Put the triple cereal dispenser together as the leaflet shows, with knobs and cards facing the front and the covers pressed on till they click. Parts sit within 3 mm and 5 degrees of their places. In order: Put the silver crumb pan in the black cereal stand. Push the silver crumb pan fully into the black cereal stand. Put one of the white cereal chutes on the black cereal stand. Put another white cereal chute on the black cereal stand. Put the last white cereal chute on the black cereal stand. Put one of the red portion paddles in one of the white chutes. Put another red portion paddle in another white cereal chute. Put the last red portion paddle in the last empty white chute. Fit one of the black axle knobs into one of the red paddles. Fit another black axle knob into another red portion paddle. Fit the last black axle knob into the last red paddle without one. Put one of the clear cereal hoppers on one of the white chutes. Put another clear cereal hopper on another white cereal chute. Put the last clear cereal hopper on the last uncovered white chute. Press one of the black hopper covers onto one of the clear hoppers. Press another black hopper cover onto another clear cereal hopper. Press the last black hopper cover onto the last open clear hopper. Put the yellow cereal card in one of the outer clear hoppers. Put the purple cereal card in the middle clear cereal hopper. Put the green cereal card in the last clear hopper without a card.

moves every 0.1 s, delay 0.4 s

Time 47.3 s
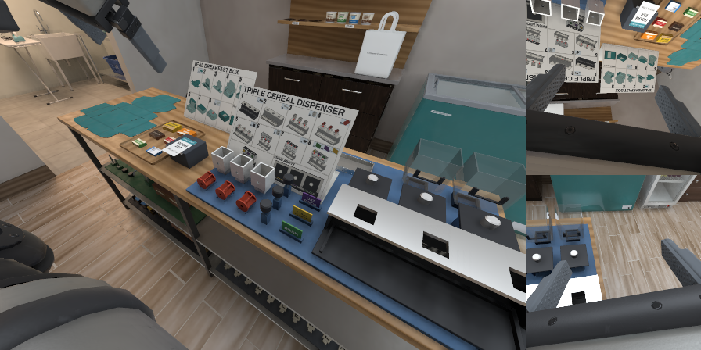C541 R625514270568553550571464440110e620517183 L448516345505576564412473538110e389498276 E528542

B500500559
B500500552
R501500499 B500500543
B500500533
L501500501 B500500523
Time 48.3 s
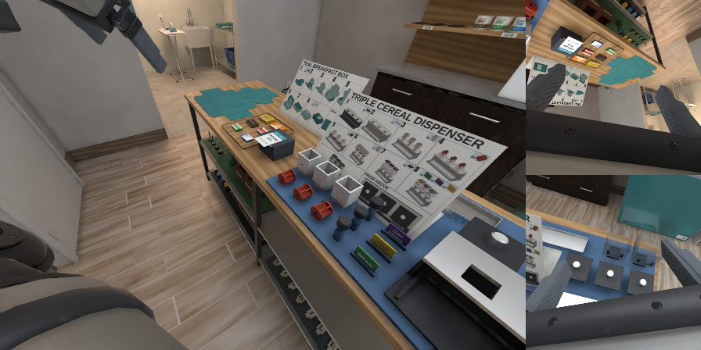C541 R626514269569553550571464440110e621517186 L448516345505577564412473539110e388498274 E528542

B530500500
B516500500
B503500498
B498500494
B498500488
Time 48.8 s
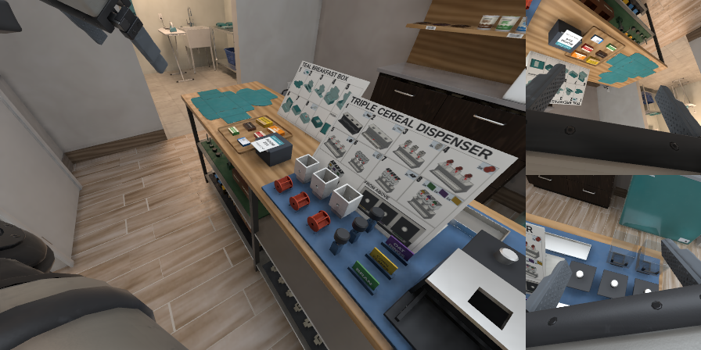C541 R625515269568553550572464440110e620517184 L448517345504577564412473538110e387498271 E528542

B499500481
B500500475
R501500499 L501500500 B501500470
R501500499 B501500465
B500500460
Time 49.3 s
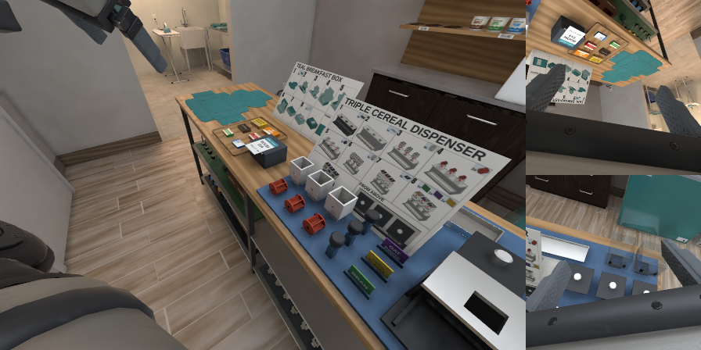C541 R625514269569553550571464440110e622517187 L448516345505576564412473538110e388498274 E528542

B500500455
B500500450
B500500445
R500500500 B500500441
R500500499 B500500438
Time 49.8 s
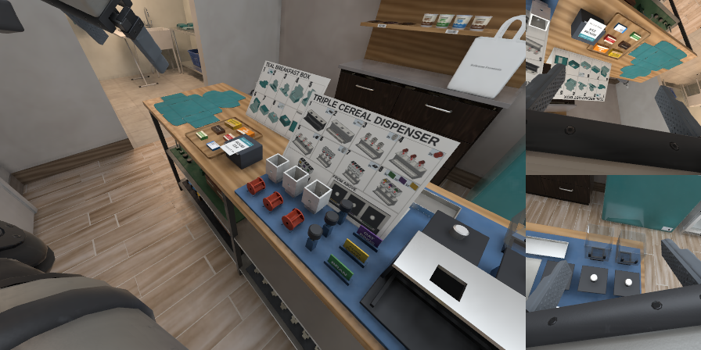C541 R626514269568553550571464440110e622517188 L448516345504577564412473538110e387498272 E528542

L501499500 B500500434
B500500430
B500500427
B500500425
B500500422
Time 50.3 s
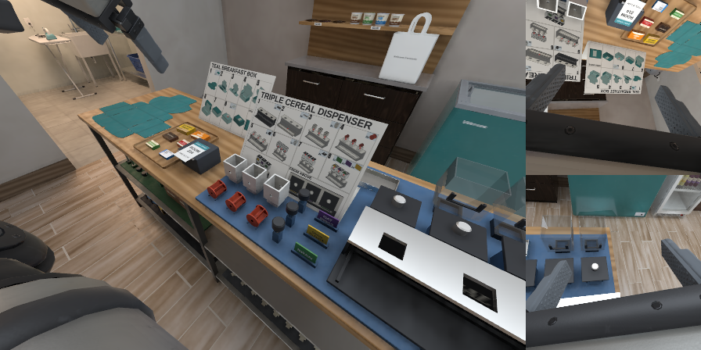C541 R626514269568553550571464440110e622517189 L449516345504577564412473538110e387497271 E528542

B500500420
B500500419
B500500418
R500500499 B500500417
B500500417
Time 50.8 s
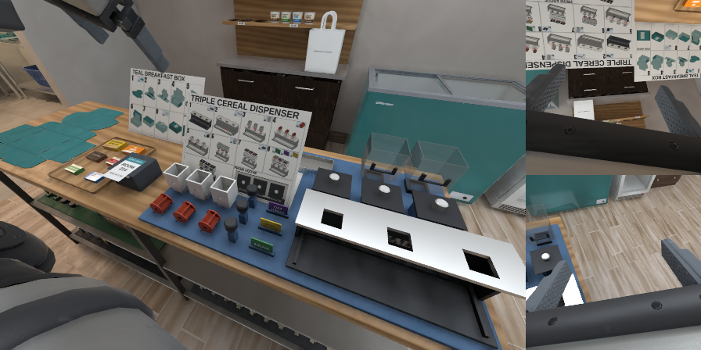C541 R626514269568553550572464440110e622517190 L449516345504577564412473538110e387497270 E528542

B500500417
B500500417
B500500418
B500500420
B500500421
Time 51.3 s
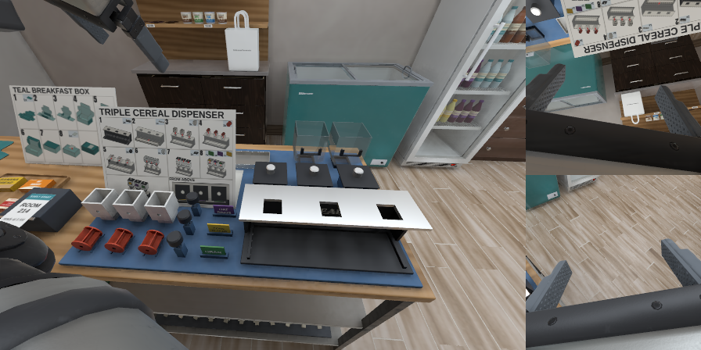C541 R626514268568553550572464440110e622518190 L449516345504577564412473538110e387497270 E528542

B500500423
B500500425
B500500428
B500500432
R500500501 B500500435
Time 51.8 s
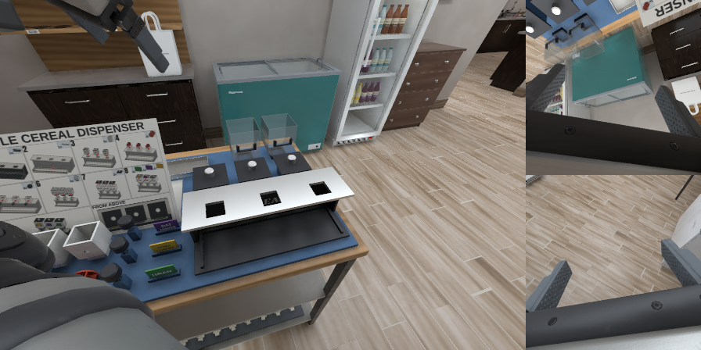C541 R626514268568553550572464440110e622518189 L449516345504577564412473538110e387497270 E528542

B500500439
B500500443
B500500447
L499500500 B500500451
B500500457
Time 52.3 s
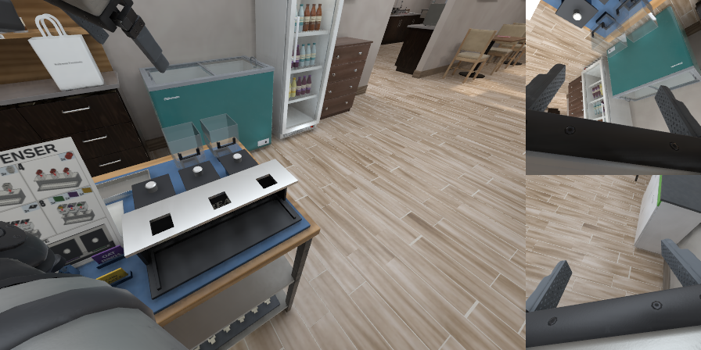C541 R626514269568553550572464440110e622518189 L449516345504577564412473538110e387497271 E528542

B500500462
B500500467
R500500501 B500500472
B500500478
L499500499 B500500483
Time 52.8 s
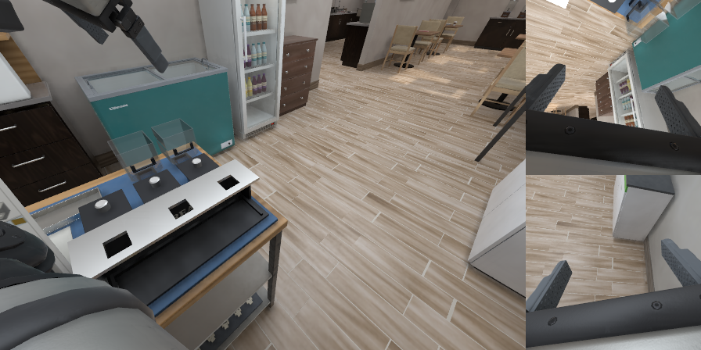C541 R626514269568553550572464440110e622517188 L448516345504577564412473538110e387497272 E528542

R499500501 B500500489
B500500495
hold
hold
E504501
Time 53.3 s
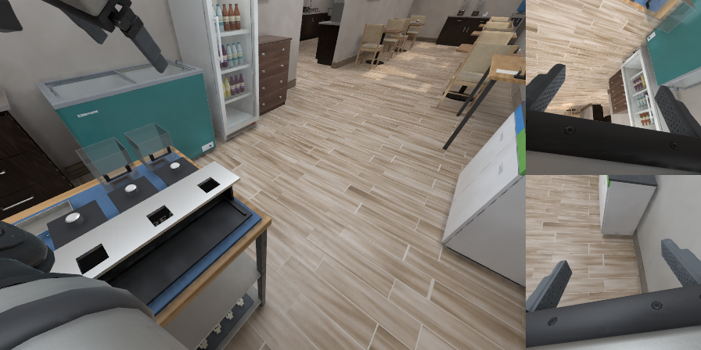C541 R626514269568553550572464440110e621517186 L448516345504577564412473538110e388498273 E528542

E522506
E547512
E564517
E560516
E539510
hold
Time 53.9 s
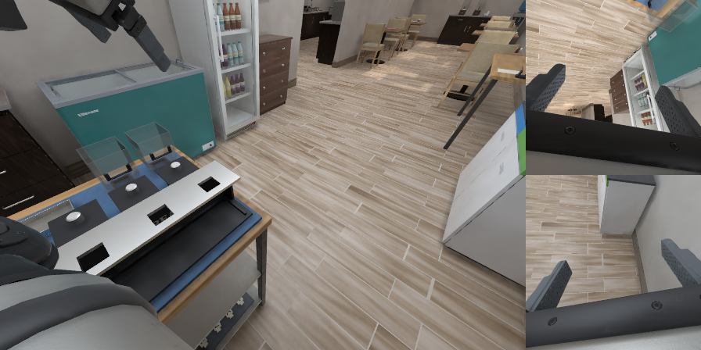C541 R626514268569553549571464439110e621517185 L450516346505576564412473539110e389498275 E529542

hold
hold
hold
hold
hold
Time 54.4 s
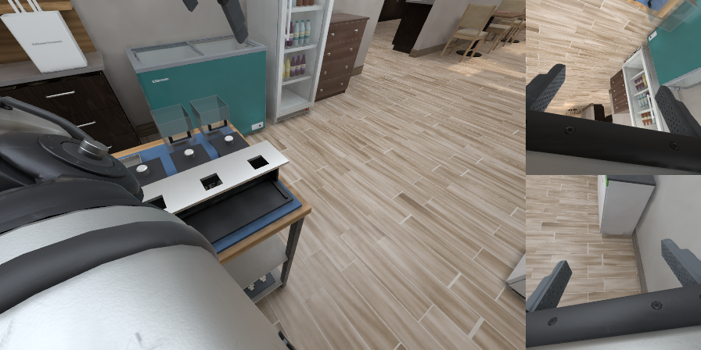C546 R632513233580553529552464422110e605516155 L483515356522576560426473562110e405496304 E544546

L496505499498500504460
L491510499496500508460
L483518500493500513460
L475525502490500518460
L468530506487499522460
L464534509485499524477
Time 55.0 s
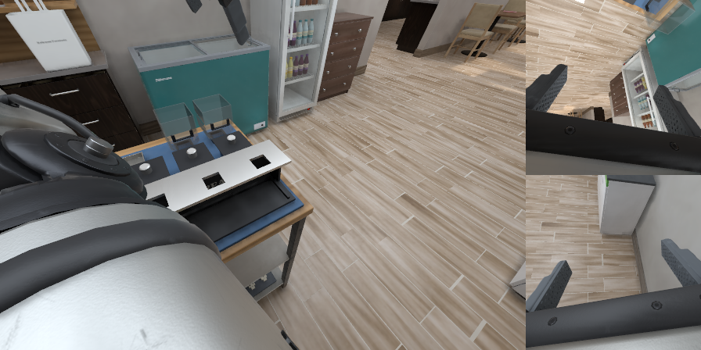C546 R632513232580553528551464422110e604516154 L484515356521578559428472563106e406496305 E545546

L462534510485499524500
L461533511485498523500
L461532511485498521500
L461532511484498520500
L461531511484497518500e518493515
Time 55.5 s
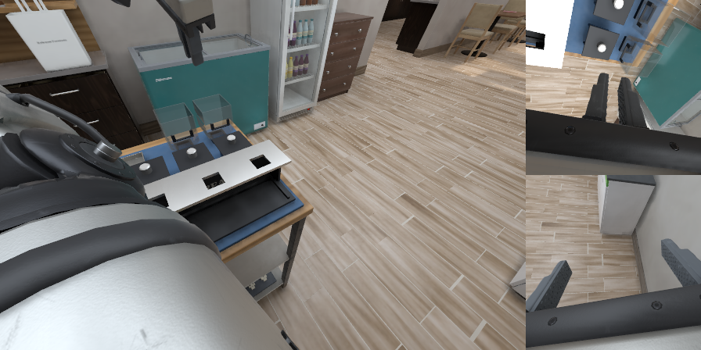C546 R632513232580553528551464422110e604516154 L469530359491590542439461569014e409492307 E545546

L462531512485496517500e522491515
L463530511485496516500e520500520
L463529511484496514500
L463530511484496512500
L463530510485496511500
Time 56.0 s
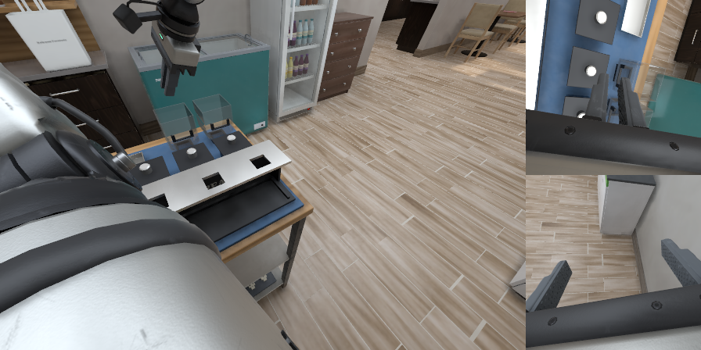C546 R632513232580553528551464422110e604516154 L447548365453587513452462579014e417490314 E545546

L464530509487497509500
L464530510490497506500
L464531510494498502500
L464532510497499500500
L465532508499500498500
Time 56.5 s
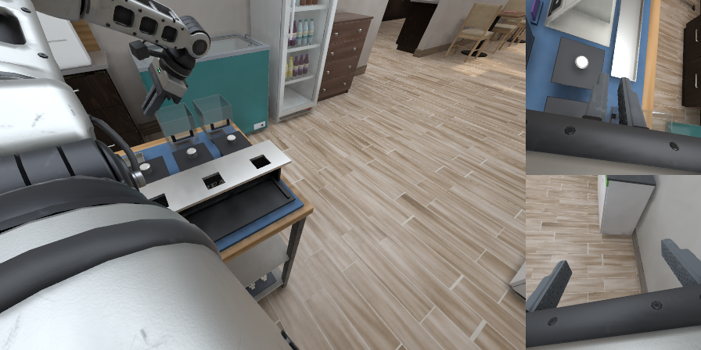C546 R632513232580553528551464422110e604516154 L424566372430570482454477586014e426496326 E545546

L465532507500501495500
L463531506501501494500
L463531503501500493500
L464530498501500492500
L465528492501501491500
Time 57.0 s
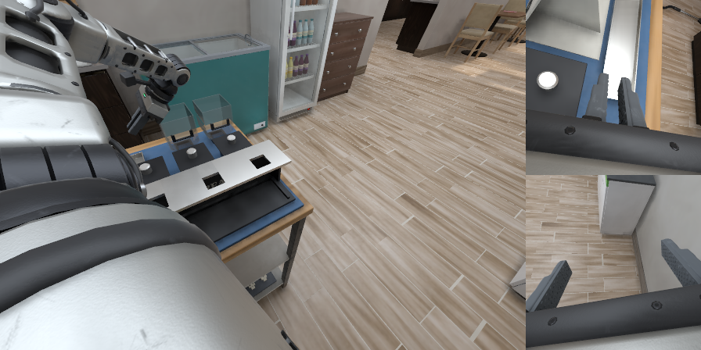C546 R632513232580553528551464422110e604516154 L406582376429565473452484586014e424511332 E545546

L467524485501501490500
L470518479501500490500
L476513473501500490500
L481510470501500490500
L487509473501500492500
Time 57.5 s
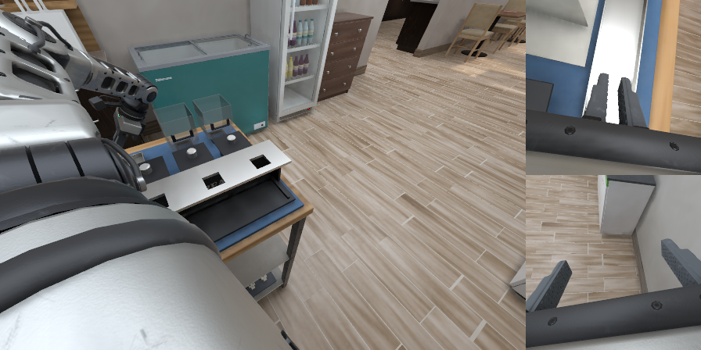C546 R632513232580553528551464422110e604516154 L383600375441576473450492586014e417520329 E545546

L492509479500500494500
L496508488
L499508496500500499500
hold
hold
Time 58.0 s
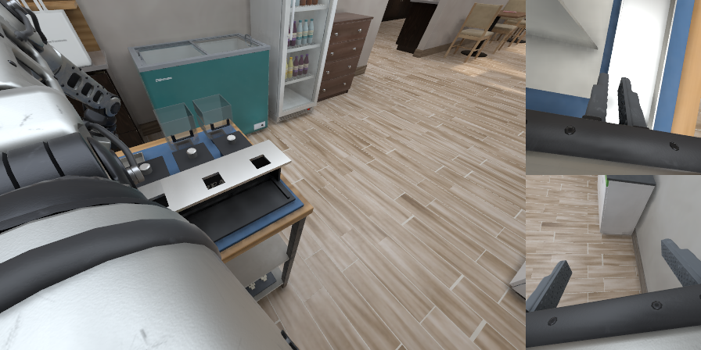C546 R632513232580553528551464422110e604516154 L372607361455586475450499586014e416512326 E545546

L500500500
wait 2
L499501500
L498502501
L498505502500499500500
L498509502
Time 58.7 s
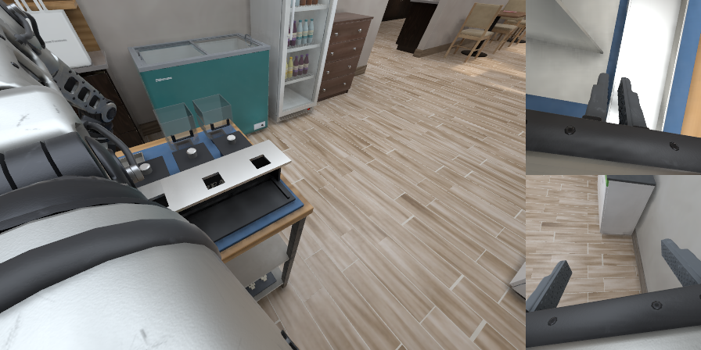C546 R632513232580553528551464422110e604516154 L372610359457586475450500586014e415512325 E545546

L499513501
L499516500
L499516500
L500515500
L500511500
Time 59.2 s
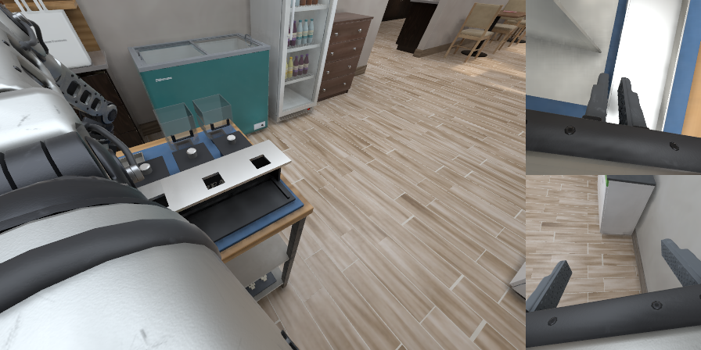C546 R632513232580553528551464422110e604516154 L371612360457586474449500586014e414515326 E545546

L500507500
hold
hold
L500500500500500500487
hold
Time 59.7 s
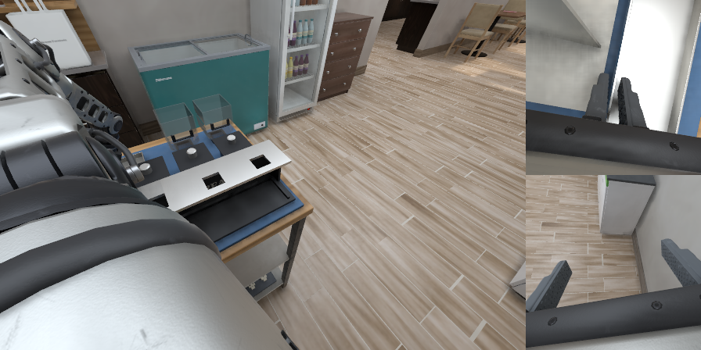C546 R632513232580553528551464422110e604516154 L371620360457586474449500586014e413522326 E545546

hold
hold
hold
hold
L500497500
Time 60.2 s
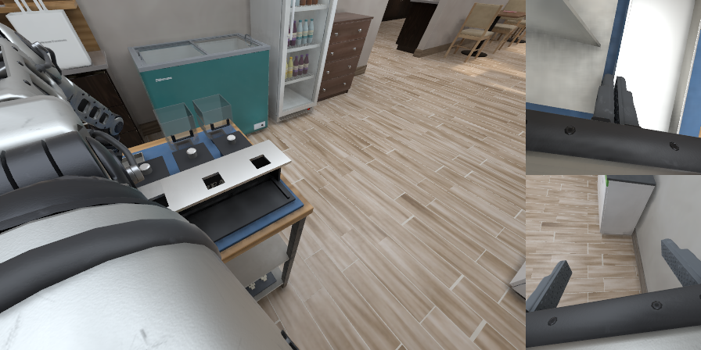C546 R632513232580553528551464422110e604516154 L371621360457586474449500586003e413523326 E545546

L500492501
L498485503499501501500
L497478507498502502500
L494471514497504504500
L490467520495506505500
L487463525494509506500
L486461527493510506500
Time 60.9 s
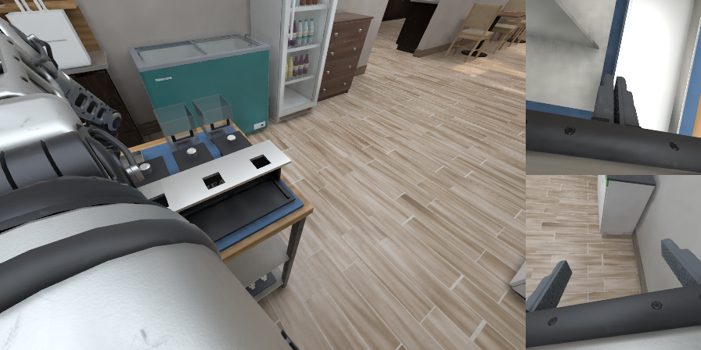C546 R632513232580553528551464422110e604516154 L370618360457586474449501586003e414521326 E545546

L486457525492510506500
L487455522493510505500
L489453517494510504500e505495505
L490451513495510503500
L493449510496510502500
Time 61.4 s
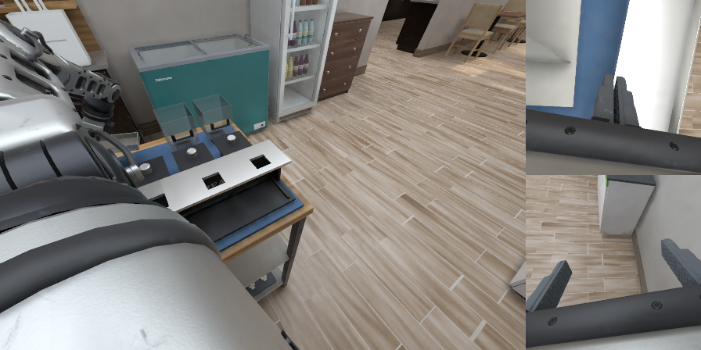C546 R632513232580553528551464422110e604516154 L365599372446579472461506592003e414521327 E545546

L496448507496510501500
L498448503497511500500
L499449499498510499500
L501449495499509498500
L503450493500510497500
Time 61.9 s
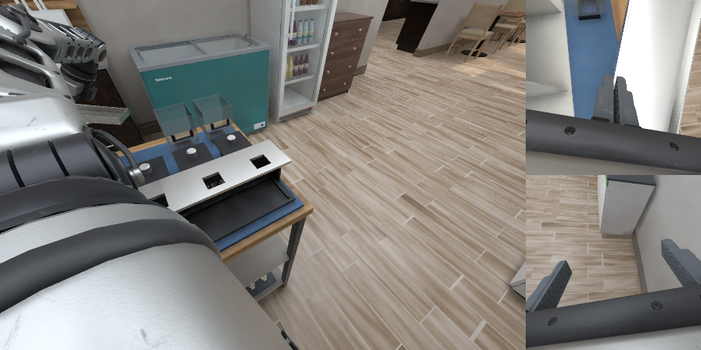C546 R632513232580553528551464422110e604516154 L359570381436573475481516597003e416517328 E545546

L505451490501510496500
L507452487502510496500e497466470
L509454484503510495500e497468466
L511455482504510494500e496474463
L513457481506510494500e495479462
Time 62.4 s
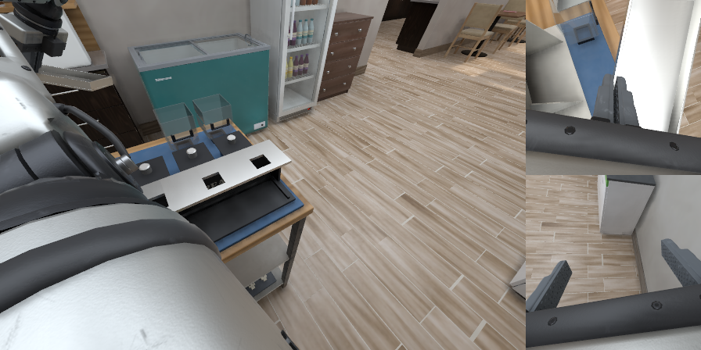C546 R632513232580553528551464422110e604516154 L360542379436576487503520598003e415499319 E545546

L514460480507509493500e493486462
L513465481506507493500e489497468
L511471484505506495500e486505476
L508481489504504497500e489506484
L506489494503502498500e494505491
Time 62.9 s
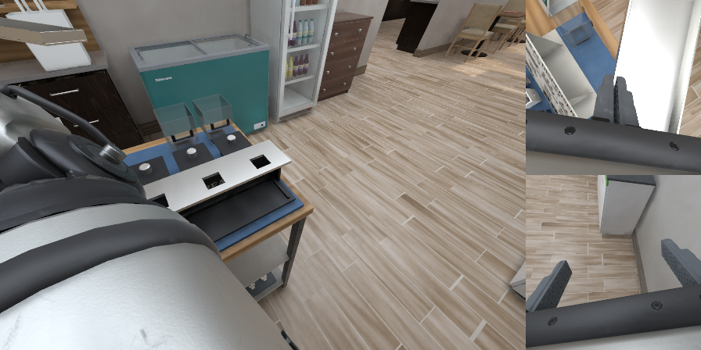C546 R632513232580553528551464422110e604516154 L366517370444583505524511596003e412483299 E545546

L503494498502501499500e498502496
hold
hold
L500499500501500500500
hold
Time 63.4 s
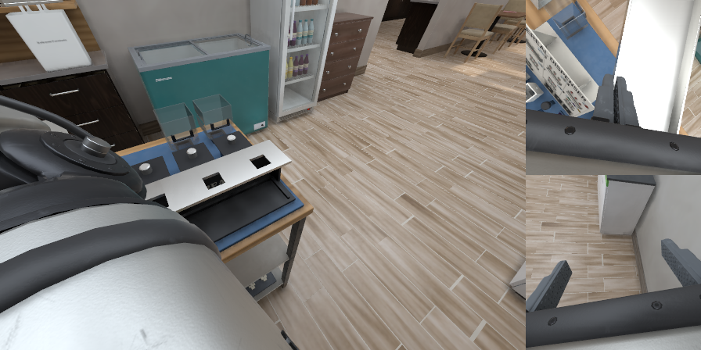C546 R632513232580553528551464422110e604516154 L370506363452586516533501594003e407484287 E545546

hold
B500500508
B500500523
L499500499 B500500538
R499500501 B500500551
L499499499 B500500560
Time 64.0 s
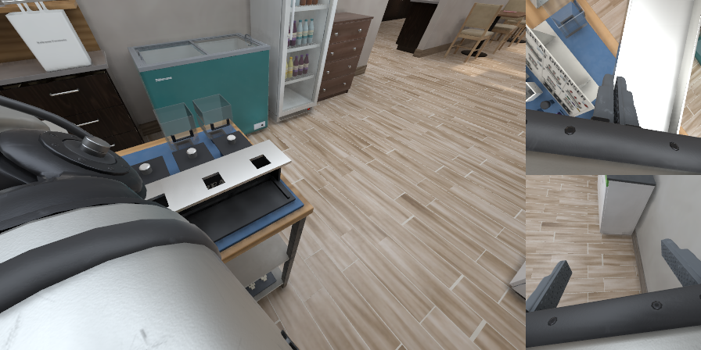C546 R632513232580553528551464422110e604516154 L370506363453587516533500594003e406484287 E545546

B500500566
R501500500 B500500568
B500500565
R500500500 B500500558
B500500547
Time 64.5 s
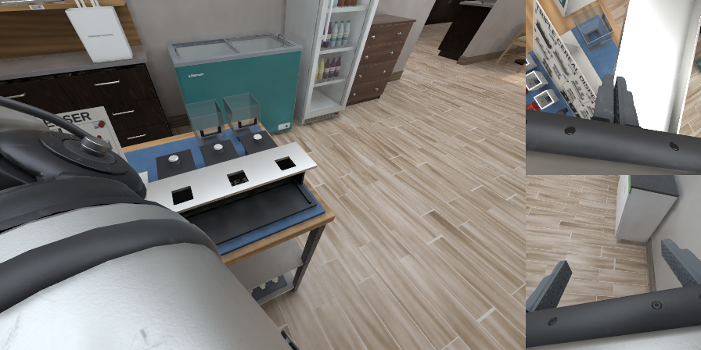C546 R632513232580553528551464422110e604515154 L370506363453587516533500594003e406484287 E545546

R500500499 B500500534
B500500519
R501500498 L501499501 B497500505
L502499501 B487500494
B473500487
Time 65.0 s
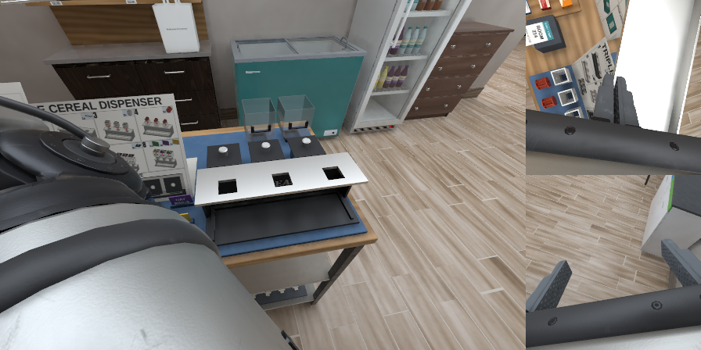C546 R632513232580553528551464422110e605515156 L370506363453587516533500594003e405484285 E545546

L498498497 B459501482
B450501478
R498499498 L499499499 B444501476
B444501475
B447501476
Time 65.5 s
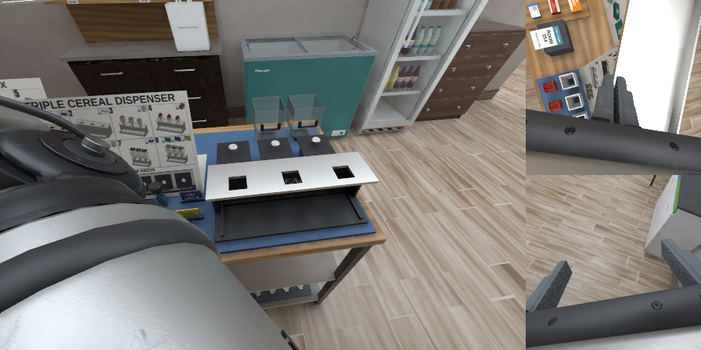C546 R632513232580553528551464422110e603515153 L370506363452586516533501594003e406484286 E545546

B455501480
B467501486
B482501492
L502499502
L502499502
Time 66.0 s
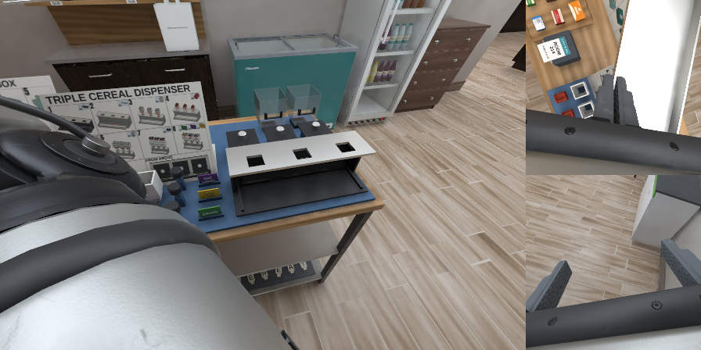C546 R632513232580553528551464422110e604516154 L371506363453587516533500594003e407484287 E545546

hold
hold
hold
hold
hold
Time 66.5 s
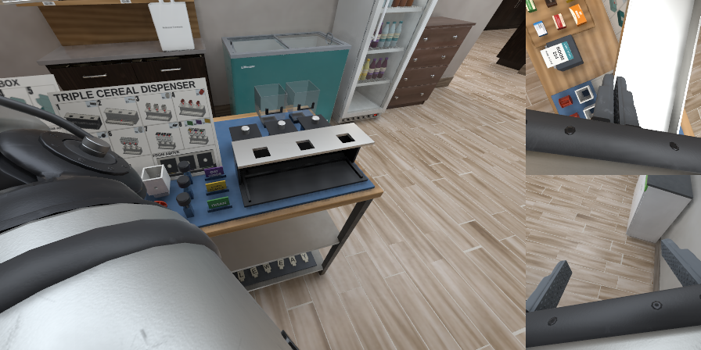C546 R632513232580553528551464422110e604516153 L370506363453587516533500594003e406484287 E545546

hold
L500500499501500500500
hold
hold
L501498500
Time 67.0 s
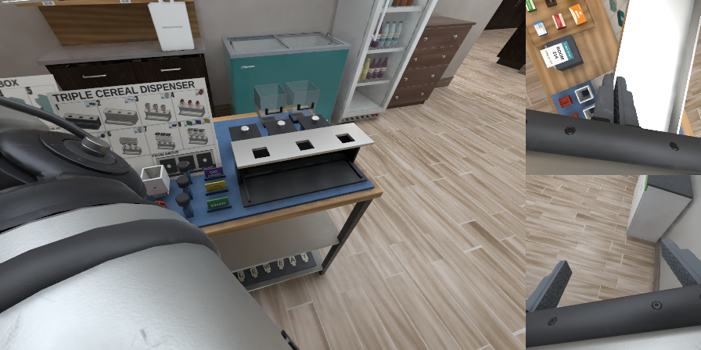C546 R632513232580553528551464422110e604516154 L370506363453587516533500594003e406484287 E545546

hold
L500498500500500501500
hold
hold
hold
Le492511504
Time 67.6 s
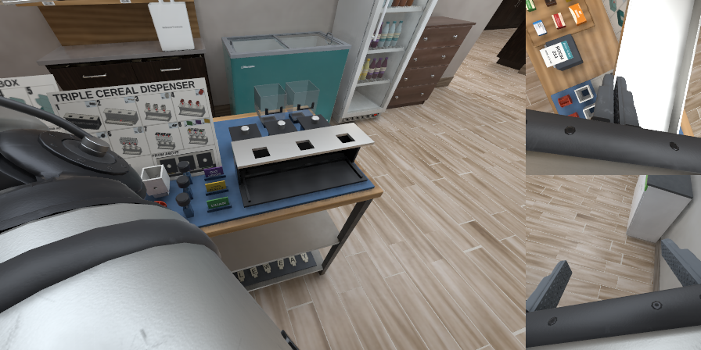C546 R632513232580553528551464422110e604516154 L371506363453587517533500594003e406484287 E545546

Le486522508
Le486525511
Le488525512
Le490526514
Le493524516
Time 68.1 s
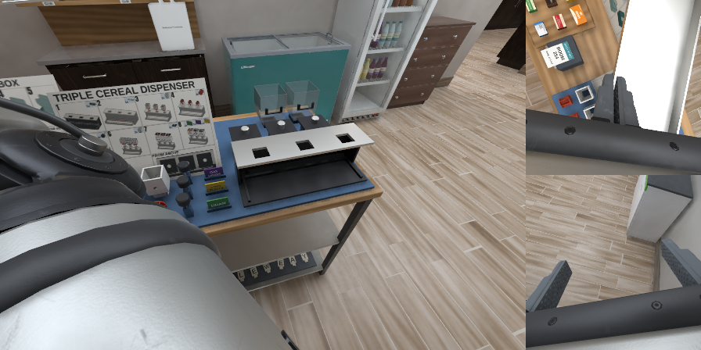C546 R632513232580553528551464422110e604516154 L370506363452586516533500594003e405486288 E545546

Le496520515
hold
hold
hold
hold
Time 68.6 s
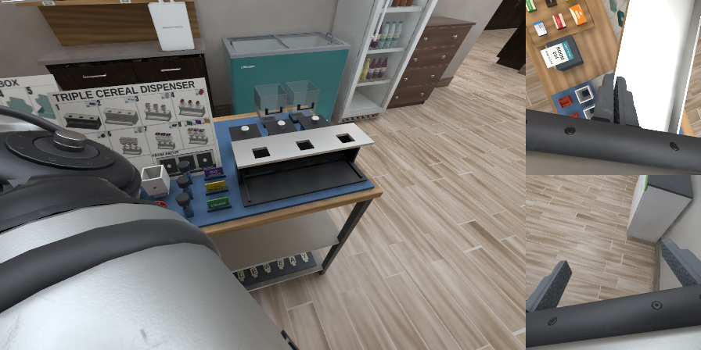C546 R632513232580553528551464422110e604516154 L370506363453587516533500594003e399500295 E545546

hold
L501505498501500499500
L503512496500500498500
L508520493500500496500e492511490
L514527490500500494500e490511481
L523531485499500493500e491505474
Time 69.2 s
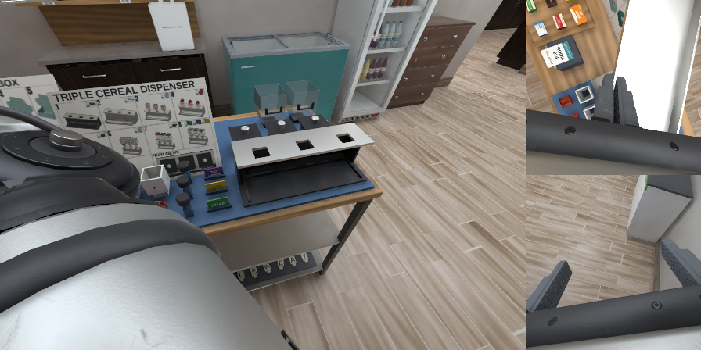C546 R632513232580553528551464422110e604516154 L370506363453587516533501594003e399503297 E545546

L531533483499500493500e493500470
L537531482499499493500e497493471
L542528481498497492500e499493477
L544524481498496493500e499498485
L545522482499497494500e501494487
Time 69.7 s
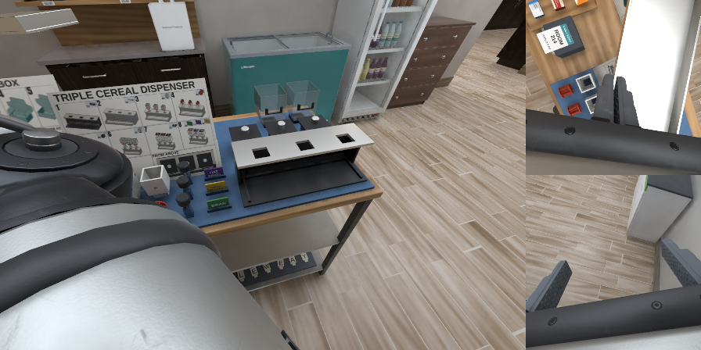C546 R632513232580553528551464422110e604516154 L377519358460591515533499594003e394508289 E545546

L546521483499497494500e502493491
L547519483498496494500e500499498
L547519484498495495500
L547519485499496496500
L547517485499496497500
